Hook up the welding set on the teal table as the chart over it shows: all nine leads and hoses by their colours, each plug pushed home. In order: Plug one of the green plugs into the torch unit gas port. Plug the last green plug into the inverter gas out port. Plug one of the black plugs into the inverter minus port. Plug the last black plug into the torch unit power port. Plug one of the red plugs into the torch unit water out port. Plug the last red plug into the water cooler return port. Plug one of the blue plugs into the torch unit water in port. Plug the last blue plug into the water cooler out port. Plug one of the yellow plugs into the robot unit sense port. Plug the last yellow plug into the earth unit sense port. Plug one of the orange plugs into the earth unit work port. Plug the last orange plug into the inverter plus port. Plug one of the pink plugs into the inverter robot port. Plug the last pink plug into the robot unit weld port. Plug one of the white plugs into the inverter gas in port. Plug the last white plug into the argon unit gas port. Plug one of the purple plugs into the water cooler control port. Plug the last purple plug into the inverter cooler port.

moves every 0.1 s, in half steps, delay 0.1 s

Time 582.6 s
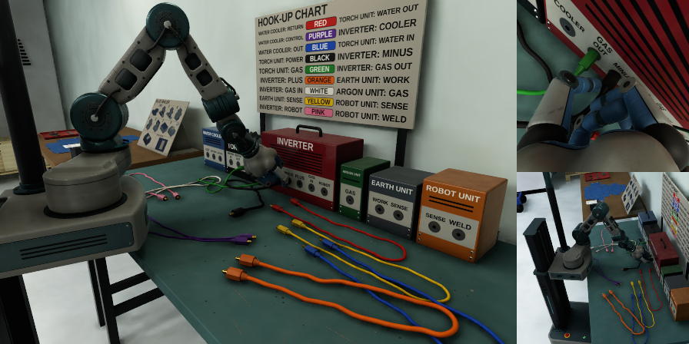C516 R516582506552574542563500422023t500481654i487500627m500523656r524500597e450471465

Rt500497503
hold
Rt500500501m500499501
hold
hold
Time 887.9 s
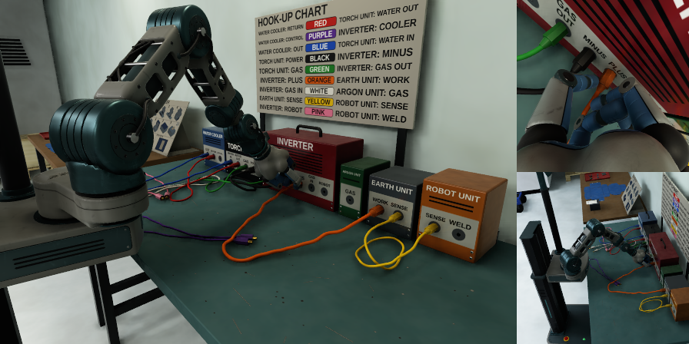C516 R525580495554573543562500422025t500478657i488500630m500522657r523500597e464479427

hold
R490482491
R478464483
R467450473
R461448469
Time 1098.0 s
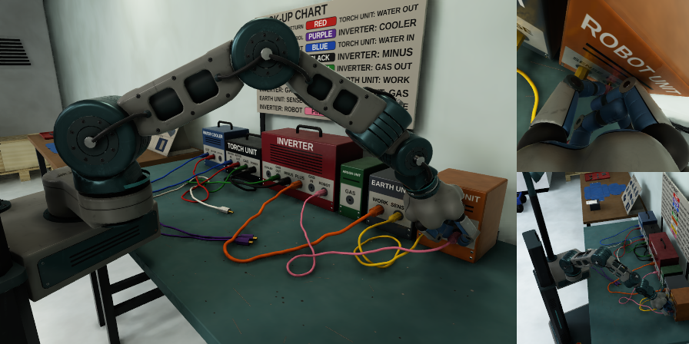C516 R601582410558577528545499411011t500493653i488500629m500523659r523500597e504492383

Rm500504499
Rt500492498m500505499
Rt500493500m500502499
Rt500498501m500498499
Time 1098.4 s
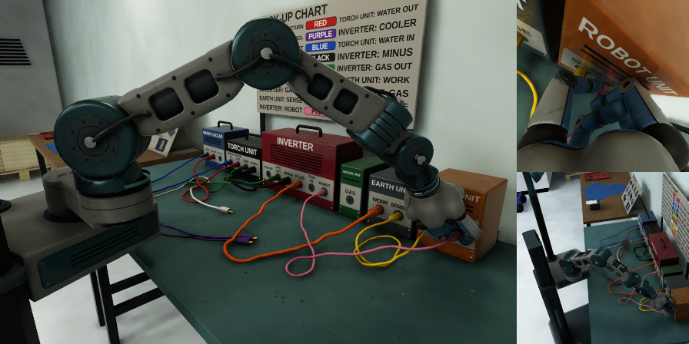C516 R601581411558576528545499411023t500484651i488500629m500526658r523500597e504492383

Rm500496500
Rt500502501
Rm500498500
hold
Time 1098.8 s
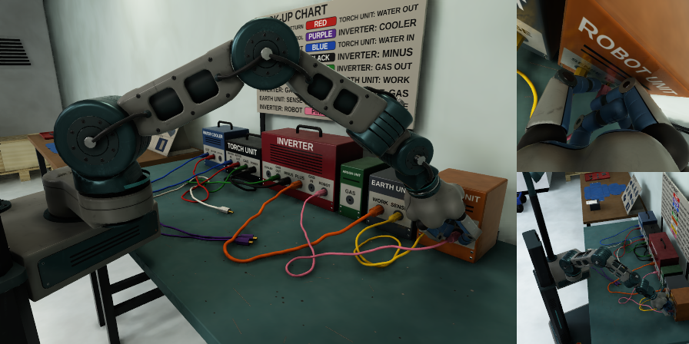C516 R601581411558576529545499411020t500484653i488500629m500523658r523500597e504492383

hold
hold
R492498494499494502500
R485494487499486502500
R482498480499476504500
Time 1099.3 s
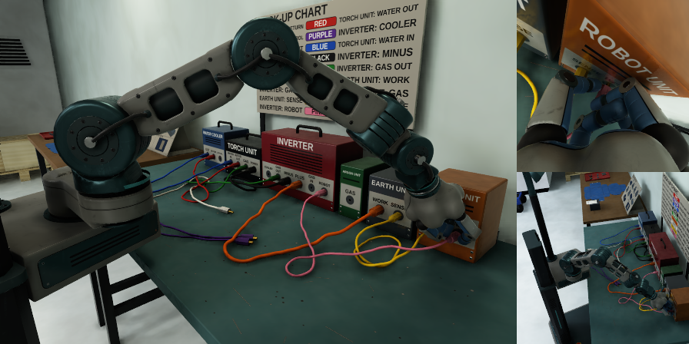C516 R600581410557577530547499412020t500484653i488500629m500523658r523500597e503492381

R482504480500470503500t500500501
R484510484503474500500t500497502
R486512488505484493500t500496503
R490506493505492493500t500496503
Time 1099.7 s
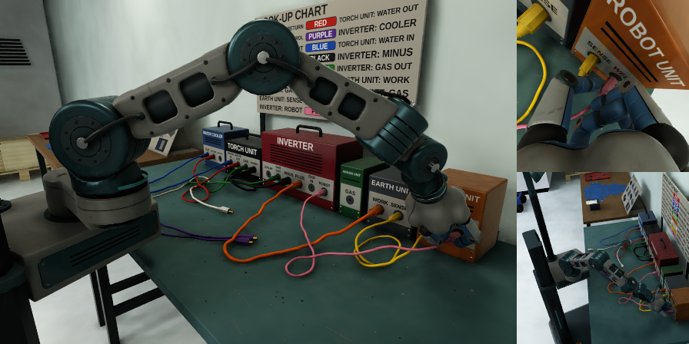C516 R597582407551576540562500422021t500482655i488500629m500522658r523500597e504495375

Rt500497502
R500500500t500498501
hold
hold
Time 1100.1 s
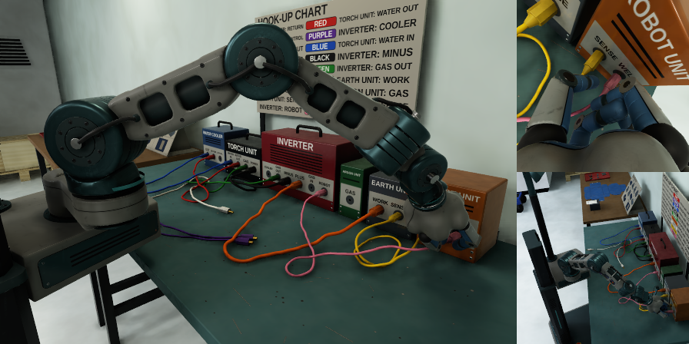C516 R596582406551575542564500423025t500479657i488500629m500522658r523500597e503495374

Rt500507501m500492498
hold
Rt500508501m500492498
Rt500507499m500492498
Rt500505499m500492498
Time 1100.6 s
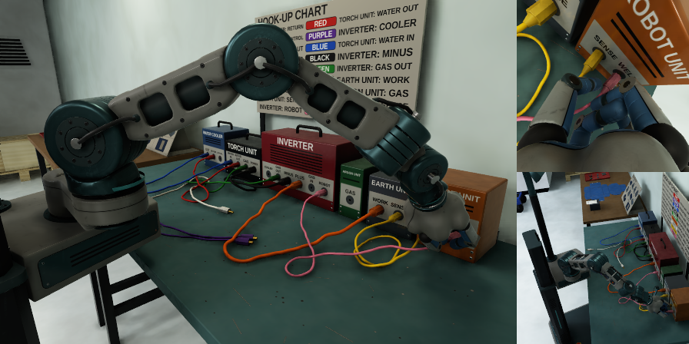C516 R596582406551575542564500423012t500485658i488500629m500516656r523500597e504495374

Rt500504499m500492498
R500504503t500506498m500492497
Rt500508497
Rt500509496
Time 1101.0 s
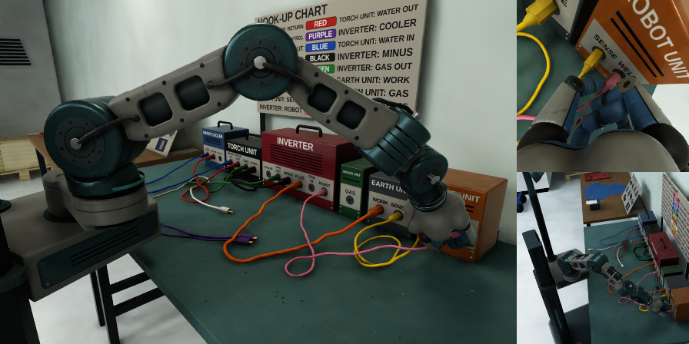C516 R596583406551575542564500423005t500489658i488500629m500513656r523500597e504495374

Rt500510495
Rt500510494
R500500503t500510494m500492496
hold
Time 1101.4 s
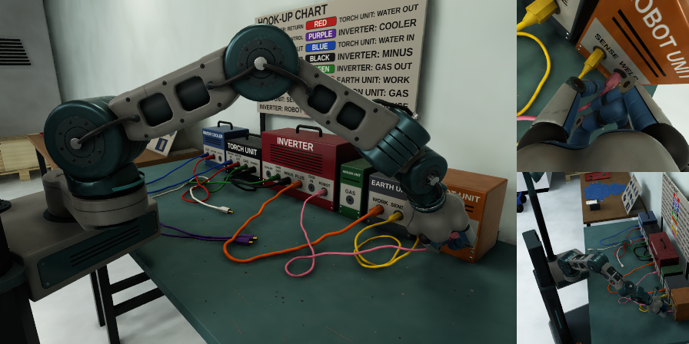C516 R596583406551575542564500423004t500491658i488500629m500514657r523500597e504495374

hold
R507496500
R511492498
R513492502
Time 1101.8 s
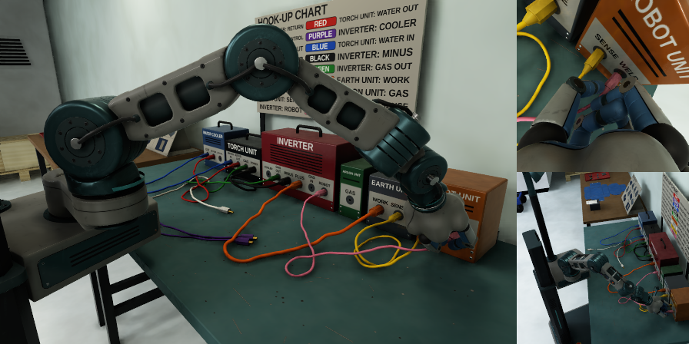C516 R596583406551575542564500423004t500492657i488500629m500514657r523500597e504495374

R511494508
R512496514t500497501
R514496515t500496502
R516496516t500496503
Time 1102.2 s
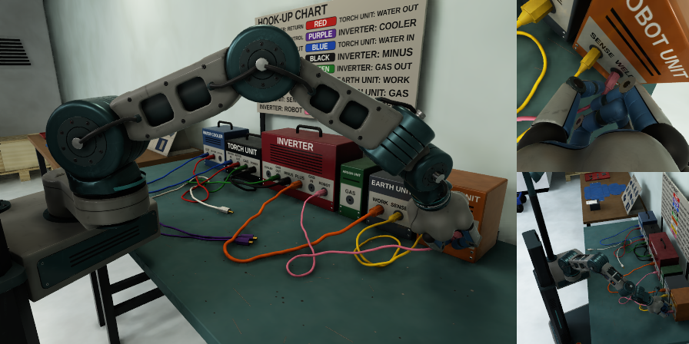C516 R597582405551575542563500423004t500491657i488500629m500514657r523500597e504496374

R515496517
R511498515t500504499
Rt500509496
hold
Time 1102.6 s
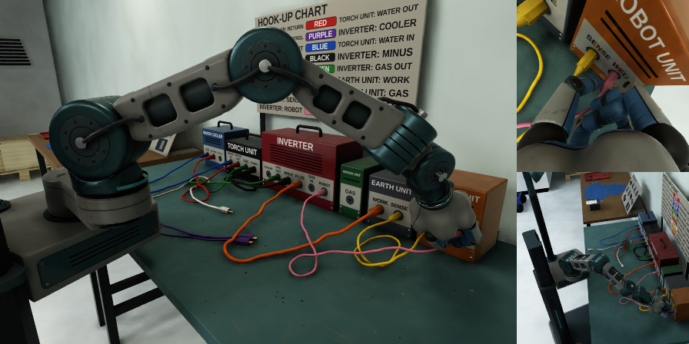C516 R598582406551575542563500422007t500485660i488500628m500511655r524500597e505496374

hold
Rt500507495
R509496516t500510493
R511498520502496497500t500512492
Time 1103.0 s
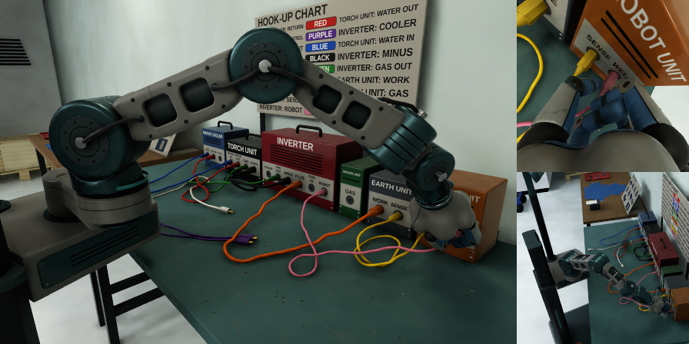C516 R598582406551575542563500422006t500487659i488500628m500511655r523500597e505496374

R512498521t500516491
R514496522t500518490
R514494522t500517492
R515494520501498496500
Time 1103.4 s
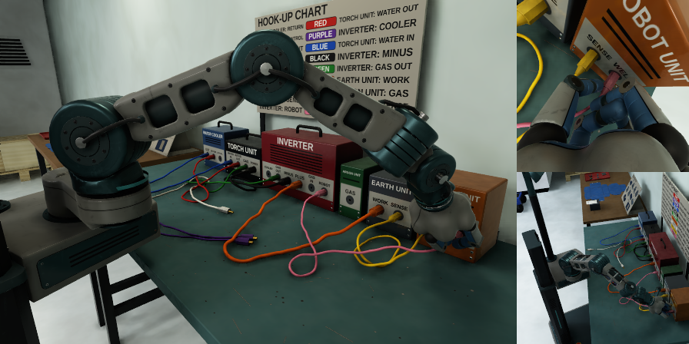C516 R598583406551575542564501423005t500489657i487500628m500513655r523500597e506497374

hold
hold
R511496515
R508498510e498508499
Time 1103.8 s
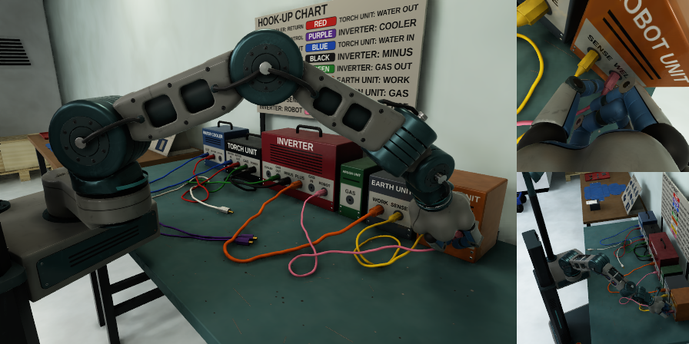C516 R598583406551575542564500423005t500490658i487500628m500513656r523500597e505497374

R505498506
R503500502
R504494501t500498500
R504494501t500497501
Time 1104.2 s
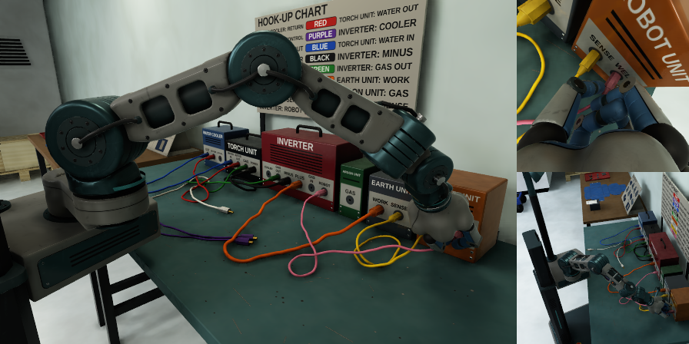C516 R598583406551574543564500423004t500491657i488500629m500514656r523500597e505497373

Rt500496501
R502496504t500499500
Rt500502499
Rt500505498
Rt500492499m500505500
Rt500492499
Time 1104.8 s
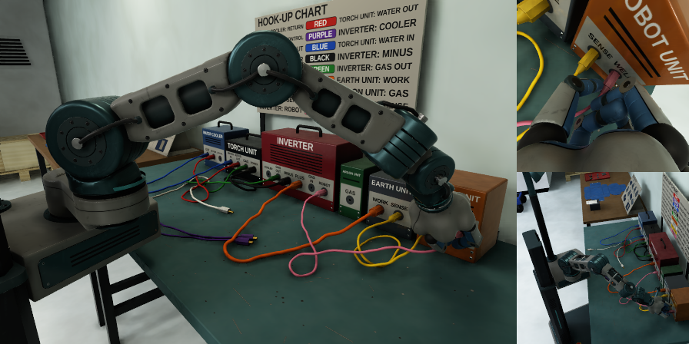C516 R598583406551574543564500423005t500488658i488500629m500512656r523500597e505497373

R502496504t500492499m500505500
Rt500491500m500505499
Rt500495501m500505499
Rt500498501m500505499
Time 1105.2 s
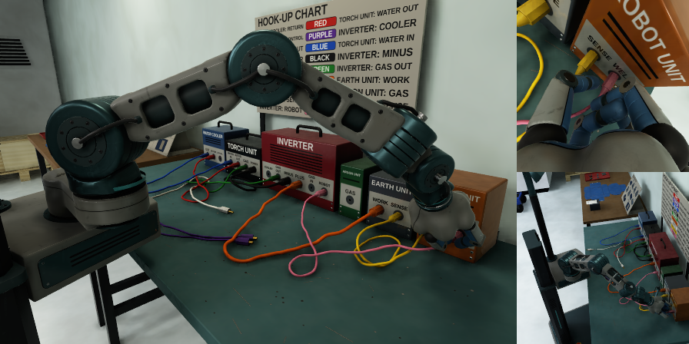C516 R598582406552574543564500423020t500479657i488500629m500517656r523500597e505497373

Rm500504501
Rt500502500m500502502
hold
hold
hold
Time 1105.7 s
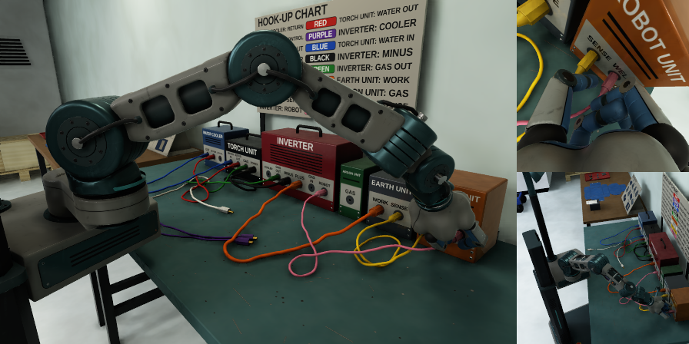C516 R598582406552574543564500423026t500477658i488500629m500523657r523500597e505497373

R482484497
R461468493
R438456491
R424456493
